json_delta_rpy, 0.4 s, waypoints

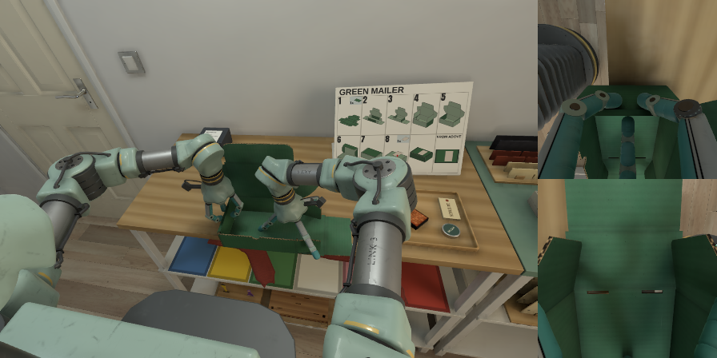R 524 -108 815, -1 -25 -97, -88 46 -11, 142, tips 0 -110 127, 105 60 118, -105 61 117. L 518 118 872, 0 0 -100, 85 53 0, 26, tips 0 23 145, 17 -7 144, -19 -10 144. Base. Camera 38 -189 1506, 69 22 -69, 20 -97 -11

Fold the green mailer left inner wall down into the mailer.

{"right": {"position": {"x": -2.8, "y": -4.8, "z": -14.9}, "rotation": {"roll": -3.8, "pitch": 0.5, "yaw": 0.0}, "thumb": {"thumb_x": 0.0, "thumb_y": 0.8, "thumb_z": 0.8}, "index": {"index_x": -0.1, "index_y": 0.3, "index_z": -4.0}, "middle": {"middle_x": 5.3, "middle_y": -3.6, "middle_z": 4.0}}, "left": {"position": {"x": 3.5, "y": -22.1, "z": 17.9}, "rotation": {"roll": 0.0, "pitch": 0.1, "yaw": -0.1}, "grip": 0.36, "thumb": {"thumb_x": 0.0, "thumb_y": 10.1, "thumb_z": 1.0}, "index": {"index_x": 11.0, "index_y": -10.8, "index_z": 2.7}, "middle": {"middle_x": -8.2, "middle_y": -5.7, "middle_z": 3.0}}, "base": {"forward": -0.1, "left": 0.1, "turn_left": 0.0}}
